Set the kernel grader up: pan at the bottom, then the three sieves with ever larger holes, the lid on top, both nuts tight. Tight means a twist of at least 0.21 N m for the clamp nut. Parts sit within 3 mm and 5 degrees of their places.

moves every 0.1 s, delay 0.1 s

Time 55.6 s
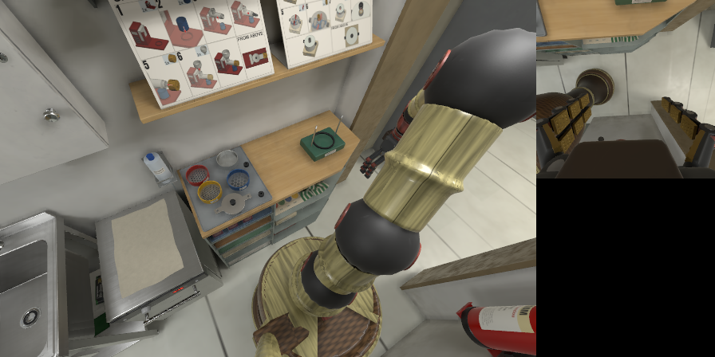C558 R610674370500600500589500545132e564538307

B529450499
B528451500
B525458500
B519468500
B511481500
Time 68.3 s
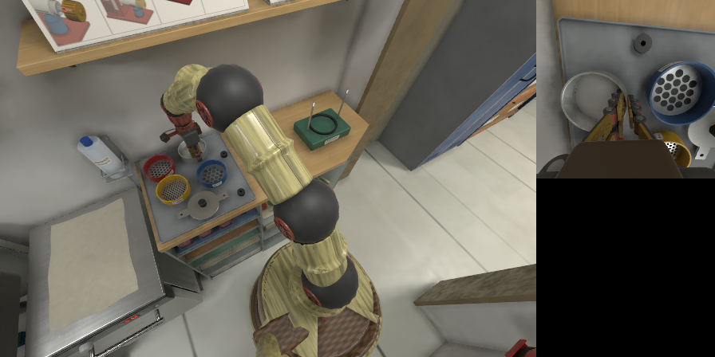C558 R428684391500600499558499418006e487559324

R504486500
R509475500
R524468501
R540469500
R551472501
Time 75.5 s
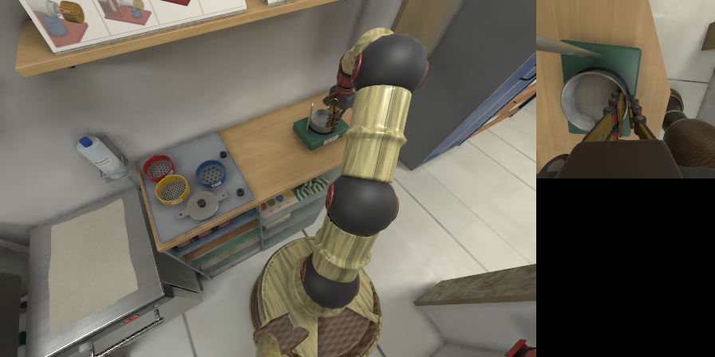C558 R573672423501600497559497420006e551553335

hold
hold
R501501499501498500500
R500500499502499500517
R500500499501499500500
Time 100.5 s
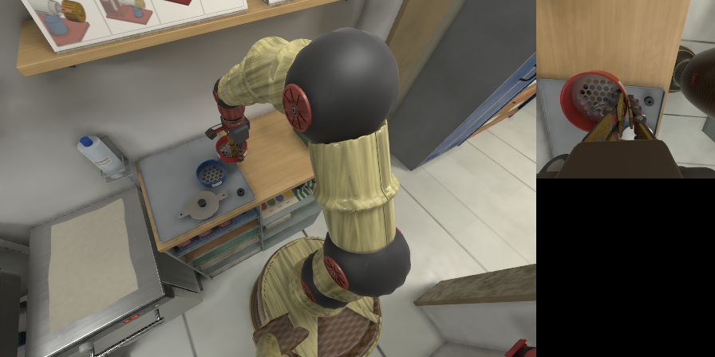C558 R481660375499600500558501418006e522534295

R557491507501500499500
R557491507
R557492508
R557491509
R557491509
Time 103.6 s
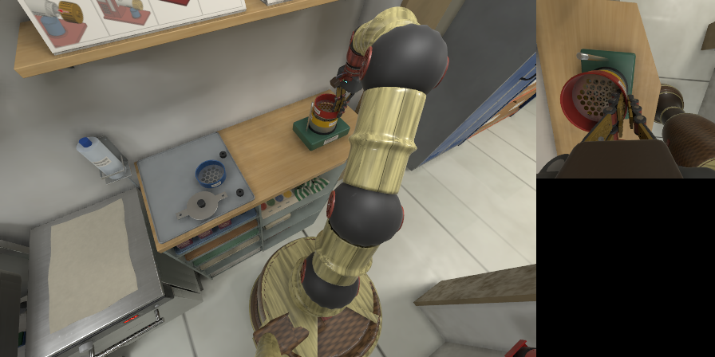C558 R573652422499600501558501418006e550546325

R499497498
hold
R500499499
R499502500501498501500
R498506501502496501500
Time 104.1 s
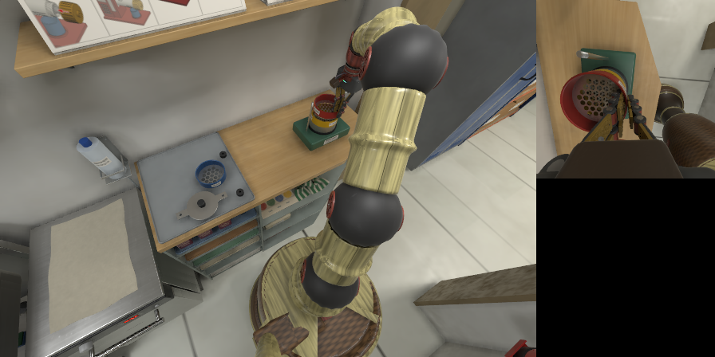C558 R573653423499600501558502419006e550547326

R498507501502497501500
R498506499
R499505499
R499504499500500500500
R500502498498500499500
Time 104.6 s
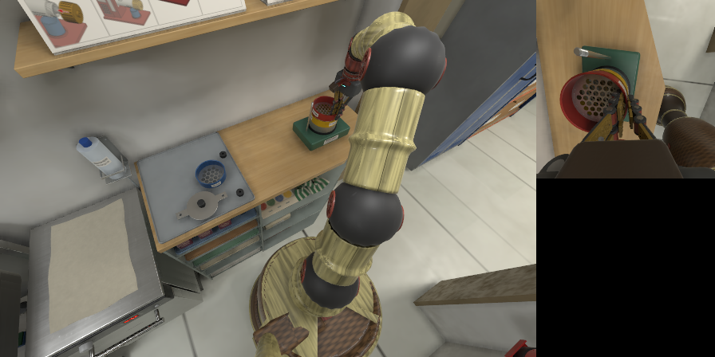C558 R572657423498600503560504420006e550548327

R500501497497500497500
R500501498496499496500
R500500498496499497500
R500500497497501498500
R499500496498502499500
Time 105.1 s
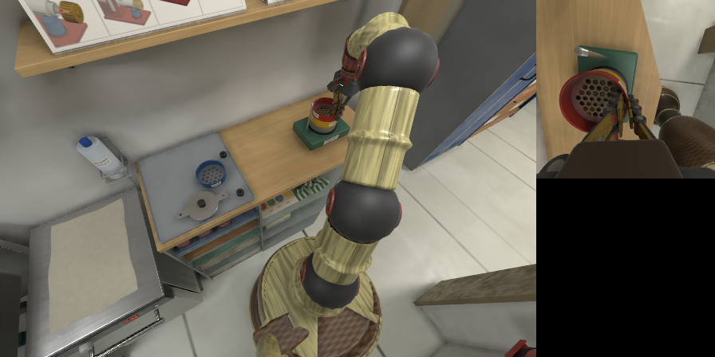C558 R573657423502600498560497420006e550549329

R499500497499501499500
R500500497498499499500
R501500498498496499500
R502500499498494499500
R502500499499495499500
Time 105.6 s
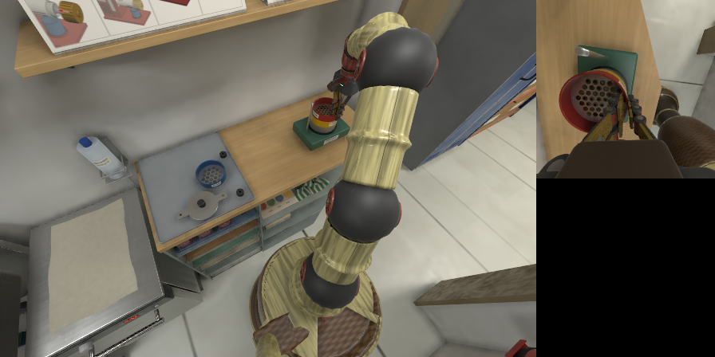C558 R573657423502600497562497422006e550549329

Re500501509
hold
hold
R500499498500499500500
R499499498501500501518
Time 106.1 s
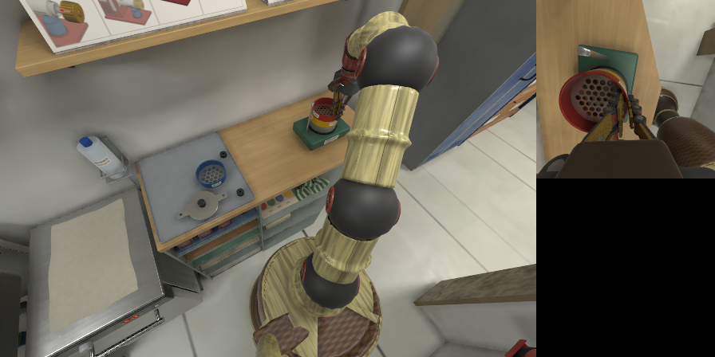C558 R573657423501600498562497422006e550549329

R499498498501500501500
hold
hold
hold
hold
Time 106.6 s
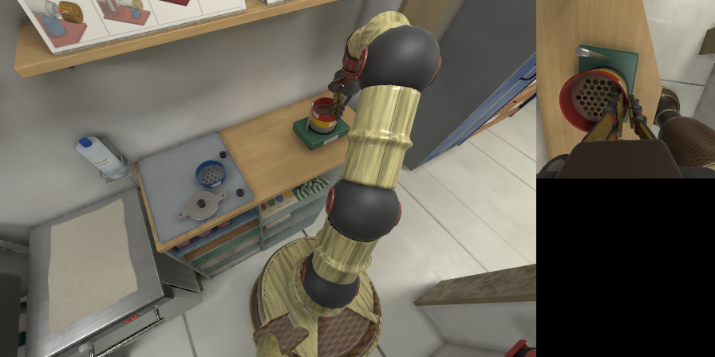C558 R573657423501600499562499422014e550548329

hold
hold
hold
hold
R500486498
R499473498500500500506
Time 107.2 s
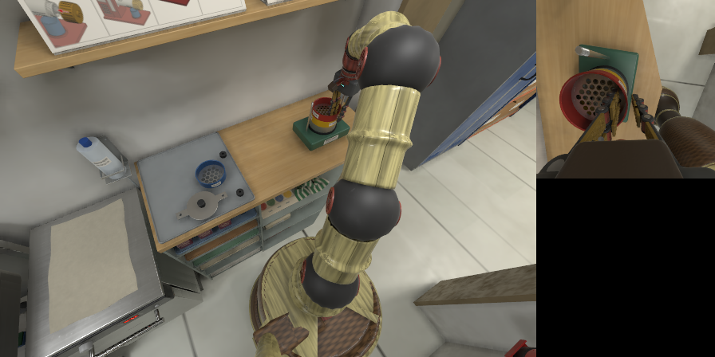C558 R573655423500600498562498422024e550548328

R495466495
R489470490
R476478481
R464488472
R456496467500501500500
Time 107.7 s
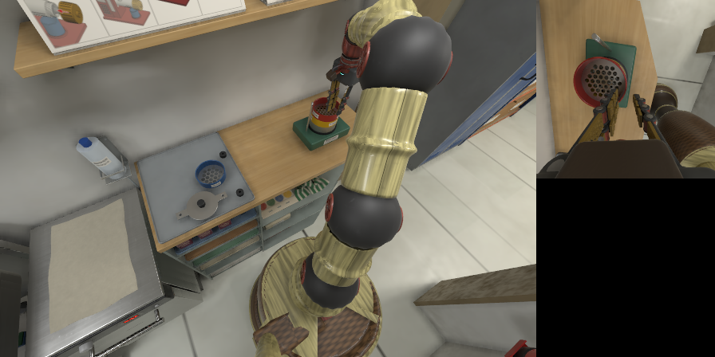C558 R563643416501600499562499422030e545541318

R453501467
R452504468
R452506469500501501500
R452506471
R451506472500501501500
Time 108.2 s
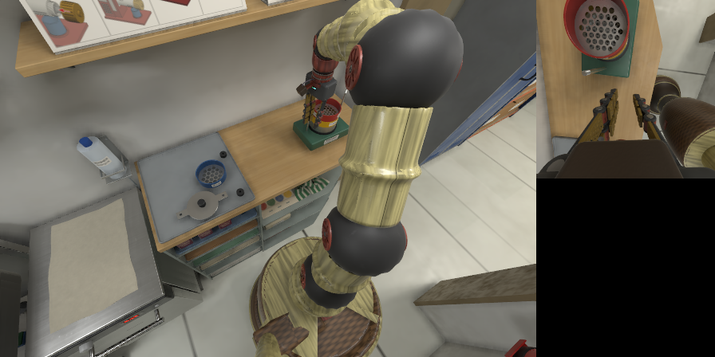C558 R538646401501600500561499421030e536535304

R450507472
R450507473500501501500
R450508474
R450508474500501501500
R450508475500501502500
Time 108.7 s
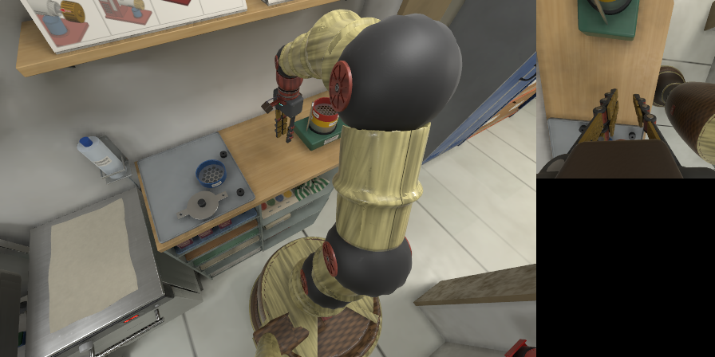C558 R515650389501600500560499420030e531533297

R450508475500501502500
R450509476
R449510476499501501500
R449510477
R450511477500501502500
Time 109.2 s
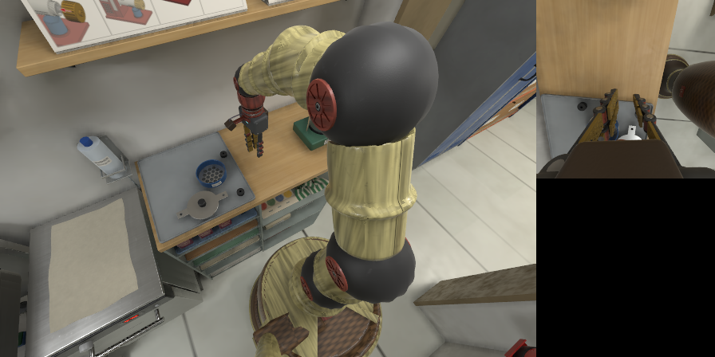C558 R485656375501600500558499419030e523533294

R450512477500501502500
R451512477
R452514478
R455516479
R463520483
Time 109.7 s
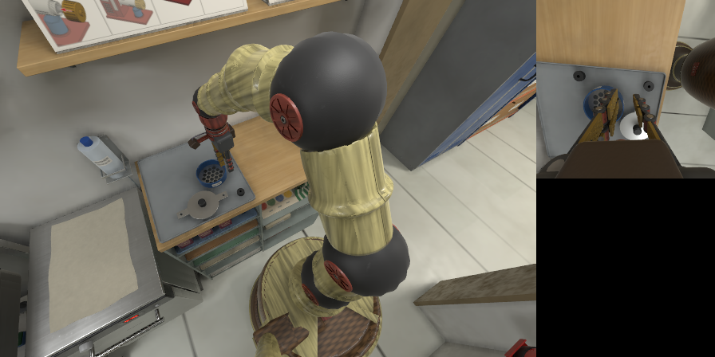C558 R462663365501600500558500418030e516535295

R473520488
R486517494
R495512498
hold
R501501500500501501500
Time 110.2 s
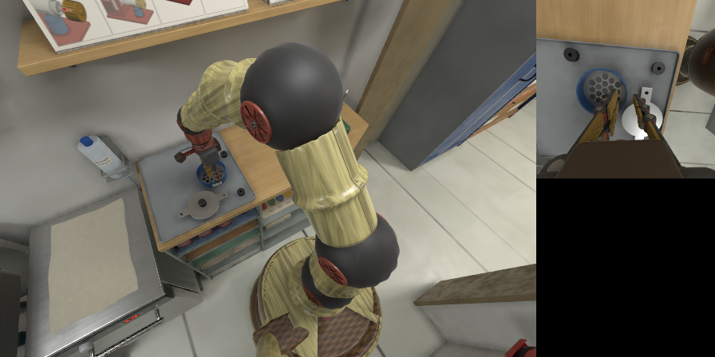C558 R452672361500600500558500418030e508538298

hold
Re496496505
hold
hold
R503508500
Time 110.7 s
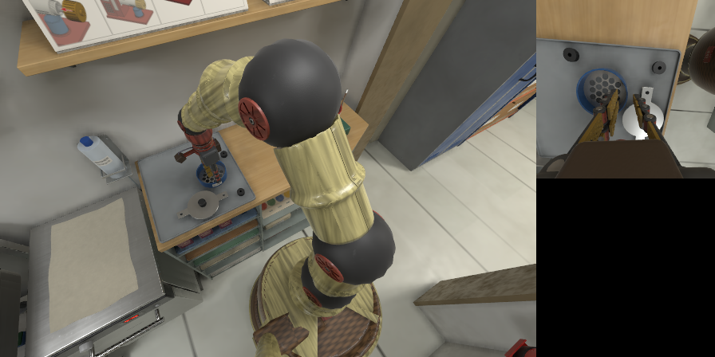C558 R452672361500600500557500418030e507538299

R503518500500499500500
R503524500
R501521501
R502516499
R502510499
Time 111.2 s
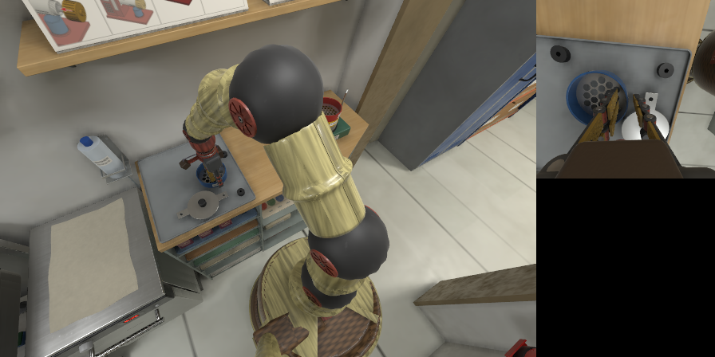C558 R452683361500600500558500418030e504542303

R502504499
hold
hold
R501498500500500500470
hold
hold
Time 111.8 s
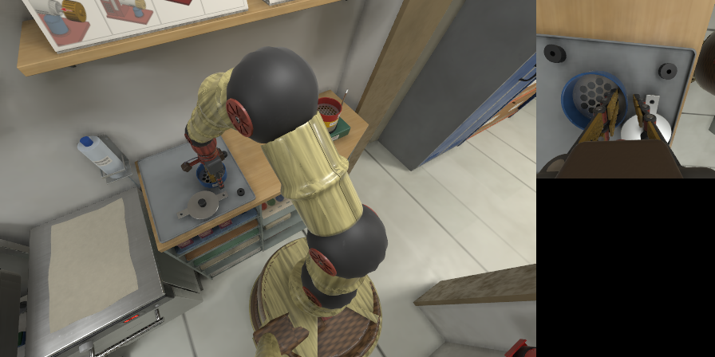C558 R452684361500600500558500418030e503542304

hold
hold
hold
hold
hold
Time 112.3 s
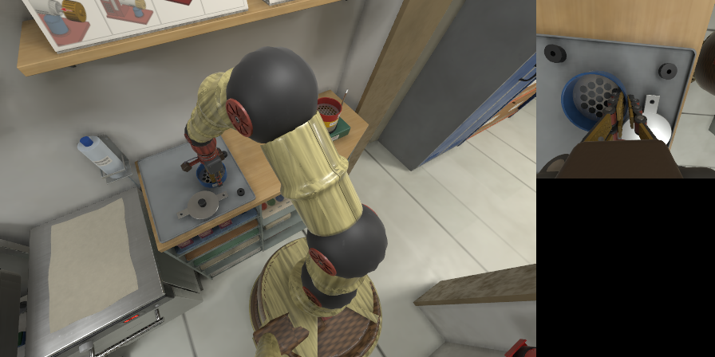C558 R452684361500600500558500418007e503542304

hold
hold
hold
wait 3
R502498500
R503498500
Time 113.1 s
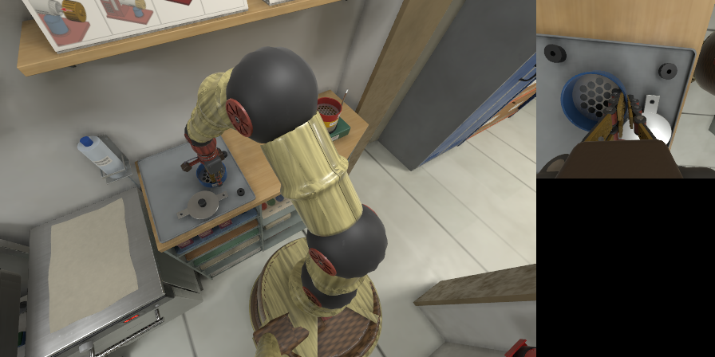C558 R452684361500600500558500418006e503542304

hold
hold
hold
R503487500
R508476501
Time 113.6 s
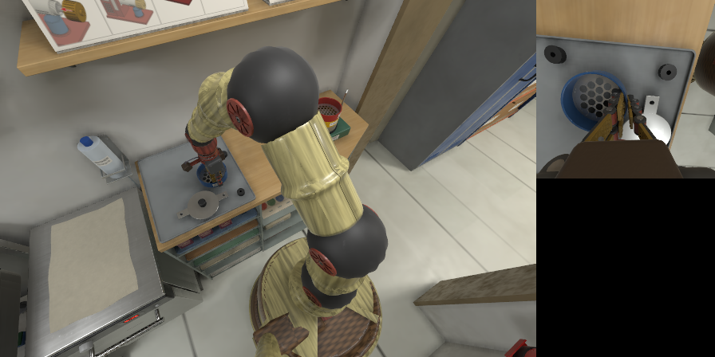C558 R453683361500600500558500418006e504542303

R522468504
R537468507
R547471510
R551476511
R552480511
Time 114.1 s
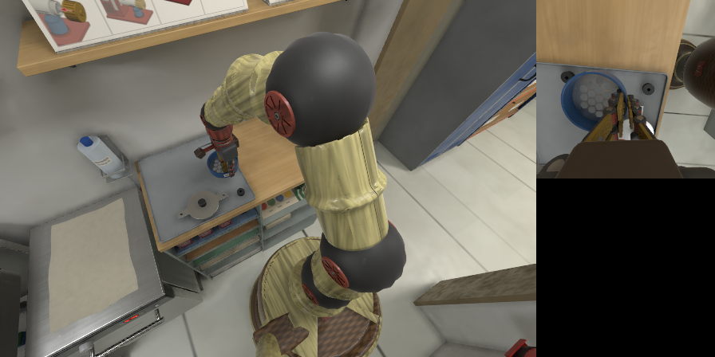C558 R471669365499600500558500418006e517535296

R552481512
R553482511
R554482512
R554482512
R554483513
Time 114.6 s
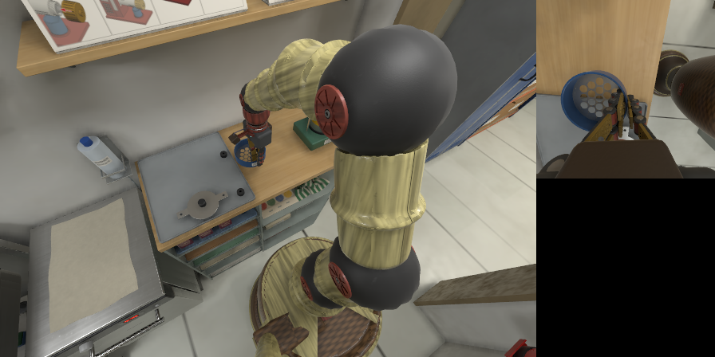C558 R498660371499600499558500418006e528531289

R553484514
R553484514
R553484514501500499500
R554484514
R553484515
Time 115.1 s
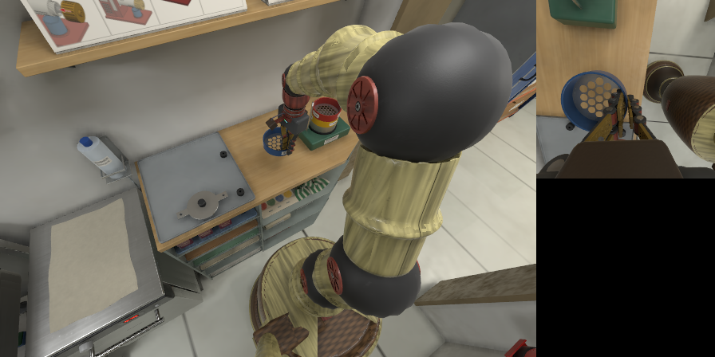C558 R525652378498600500558501418006e534530287

R553484517
R552485519
R551485520
R550486521
R550486523
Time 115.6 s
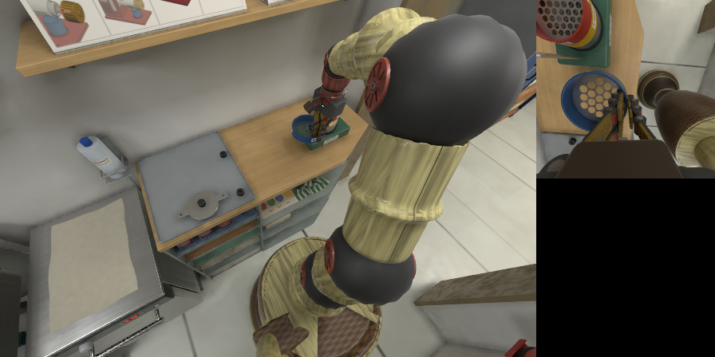C558 R552645388498600500558501418006e539531293

R548486526
R545486531
R539488537501499499500
R531489542
R517491546
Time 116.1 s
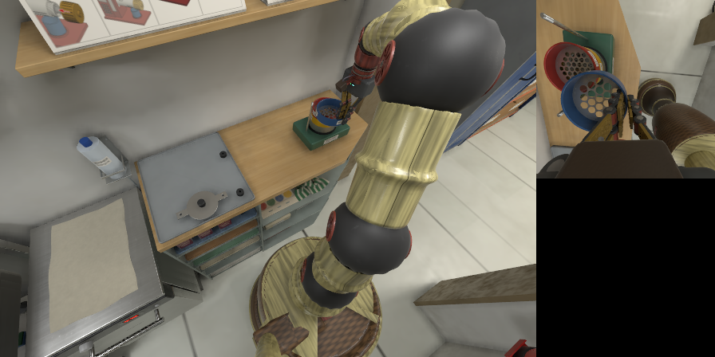C558 R572640403498600500558501419006e546535305

R504494548
R494503540
R491509529
R493511515
R496508504
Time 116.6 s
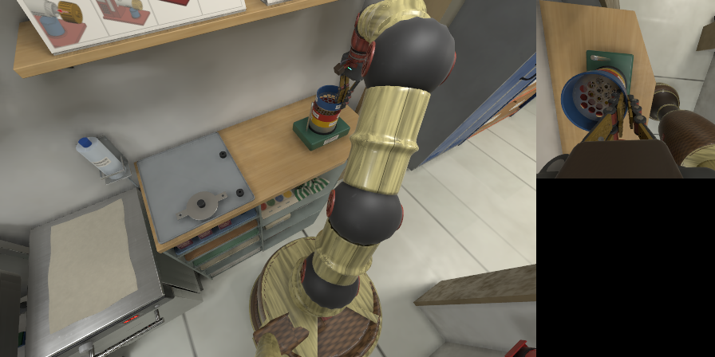C558 R573642423500600499558500419006e550544324

R498504499
R499500498
hold
hold
hold
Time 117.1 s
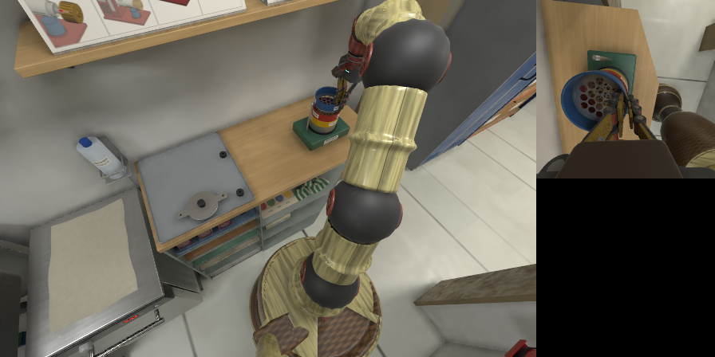C558 R573644424499600500558501419006e549545325

hold
R498497497
hold
hold
R500498499501500501500
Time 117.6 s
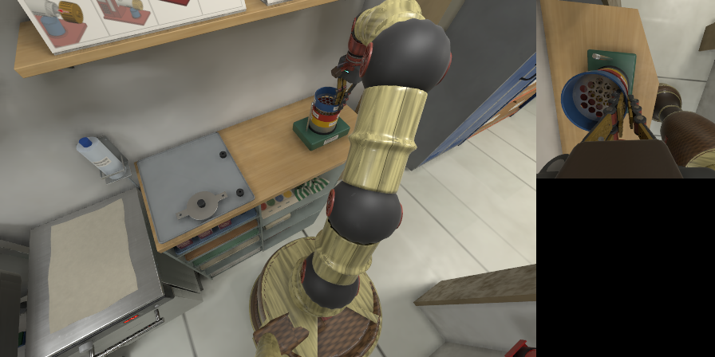C558 R572644423499600500558501419006e549545325

R500498499
hold
R500501498501498500500
R500505498502497500500
R500507498503497501500
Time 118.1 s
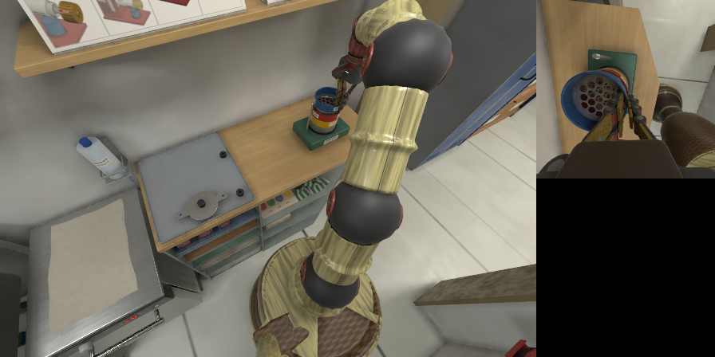C558 R573645423499600502560502420006e550545324

R500506499
R499506499
R499504499499500500500
R499502498498500498500
R500502498497500497500
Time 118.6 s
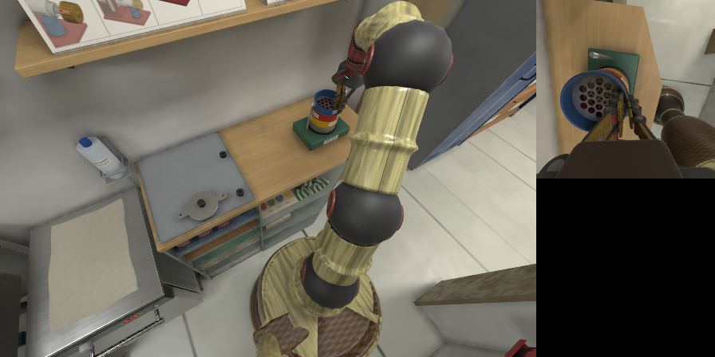C558 R573648424498600503561503421006e550545325

R500502498495500497500
R500502497494500496500
hold
R499501497499502499500
R499501498499501499500
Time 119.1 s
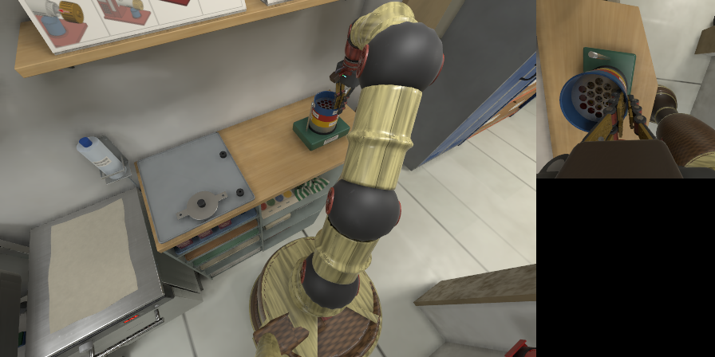C558 R573648423501600497561497421006e549547327

R500501498499499499500
R501501499499496499500
R502501500499494499500
hold
R501501499499497499500
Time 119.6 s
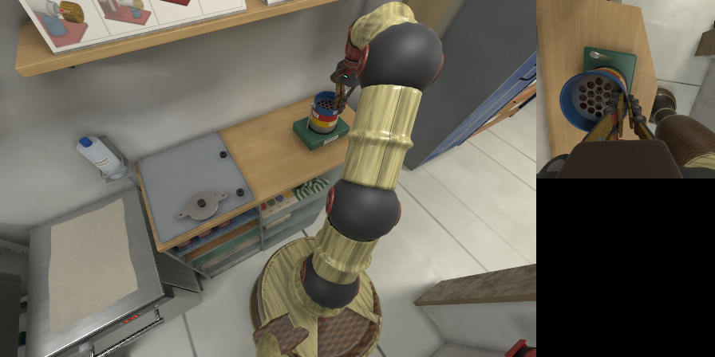C558 R573648424501600497563497423006e550547328

hold
hold
R500499499501499500500
R499499499502501500518
hold
R499499499501500500500
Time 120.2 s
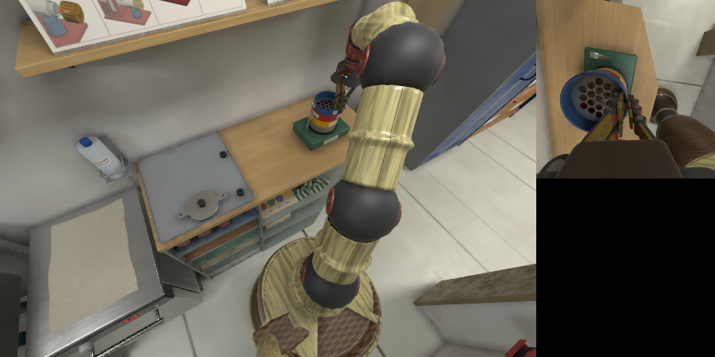C558 R573648424501600499563498422006e550546327

hold
hold
hold
hold
hold
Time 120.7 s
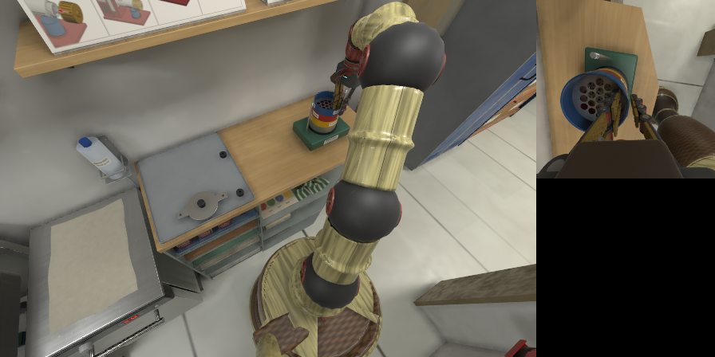C558 R573649424501600499563499422024e549546326

hold
hold
R500486498
R499473498500500500526
R495467495
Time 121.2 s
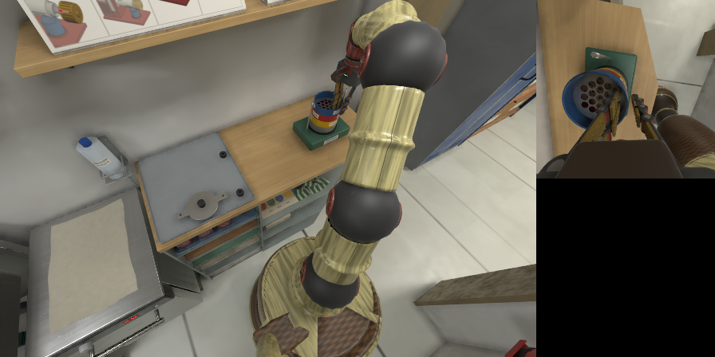C558 R573644423501600499563499422024e549545325

R489471489500499500500
R476481480500497500500
R465490471500495500500
R458498466500492500500
R456502465500490501500
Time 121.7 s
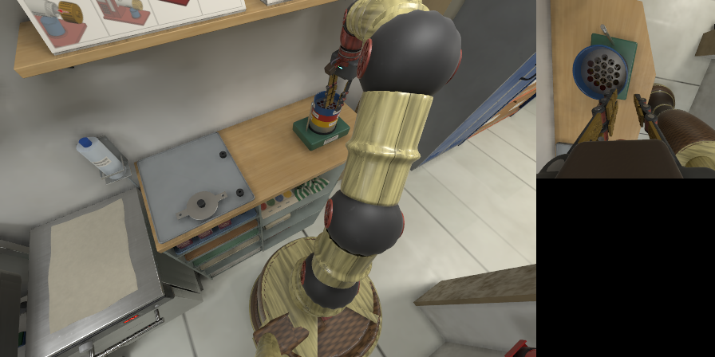C558 R561636414501600500567499426037e544539316

R455506465500488501500
R455507466500486501500
R455507467501484501500
R454507467501483501500
R454507468501482501500
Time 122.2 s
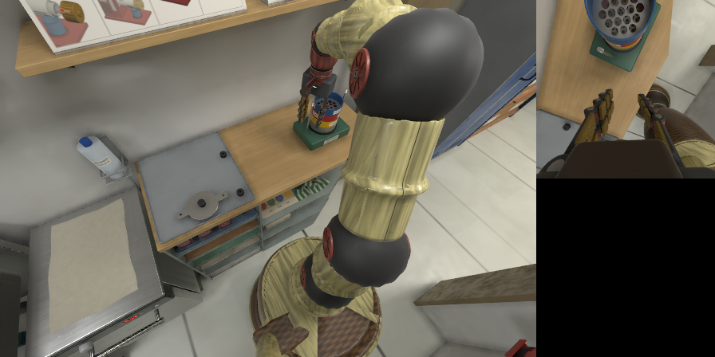C558 R535640396501600502585500448050e535532297

R453507468500482501500
R453508469500481502500
R453508470501481502500
R454508470501481501500
R453508469501481501500
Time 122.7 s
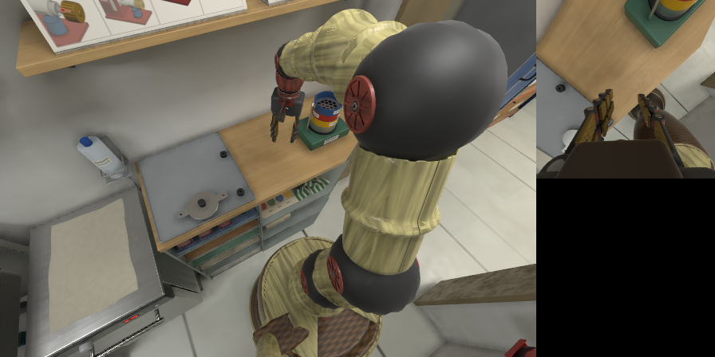C558 R511645381500600504598501480050e531530286

R453509470501481501500
R453509470501481501500
R453509471501482501500
R453509471501482501500
R453509472501483501500
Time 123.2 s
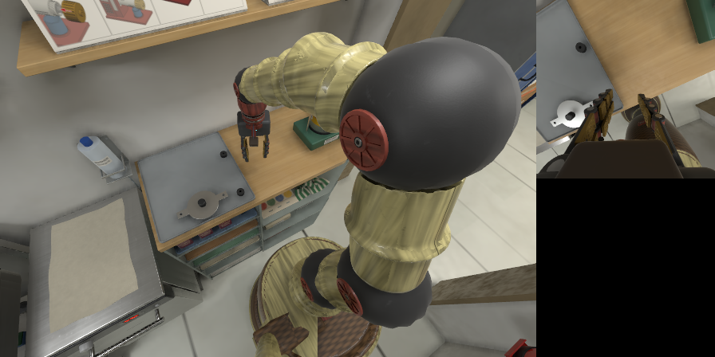C558 R486650366499600506599500513050e529530280

R453510472501484501500
R453510471501485501500
R453511471500486501500
R454511472500488502500
R454512473500490502500
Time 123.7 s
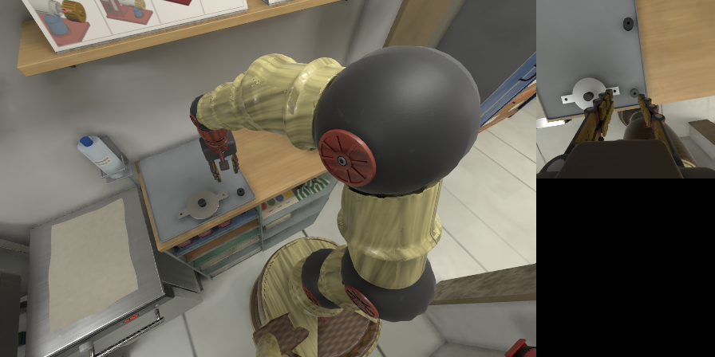C558 R463656352498600508593499537050e524531281

R455514473500493501500
R457517474500495501500
R465519479
R475520485
R487516492
